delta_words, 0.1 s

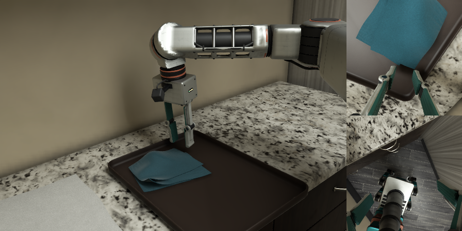R 600 217 680, 0 100 0, 92 0 39, 144. L 0 409 812, 7 99 8, -78 0 63, 41. Camera 1376, -2 39 92, 100 5 0

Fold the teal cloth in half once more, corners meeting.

R right 0 L left 1 down 5 away 2 tipaway 1 cw 1
